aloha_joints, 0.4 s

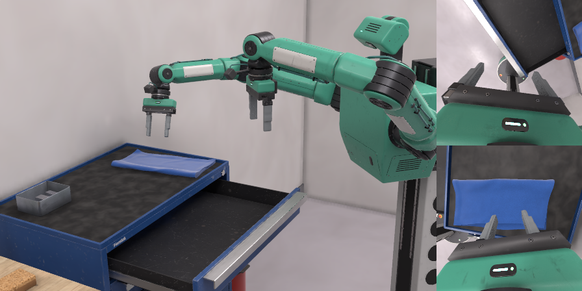R joints 105 40 -102 62 117 -76 -45, 774 -307 1065, 19 35 -92, 90 -44 1, 55. L joints 132 35 -106 93 -56 98 -125, 552 171 1225, 0 0 -100, 0 -100 0, 110. Torso joints 593. Camera 1049 1663 1702, -23 -92 -33, -97 25 -3
[2.302, 0.610, -1.851, 1.624, -0.979, 1.703, -2.173, 1.00, 1.836, 0.702, -1.782, 1.082, 2.039, -1.319, -0.778, 0.50, 0.593]

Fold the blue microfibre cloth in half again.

[2.303, 0.610, -1.850, 1.626, -0.978, 1.703, -2.172, 1.00, 1.732, 0.540, -1.678, 0.571, 2.102, -1.347, -0.917, 0.50, 0.594]
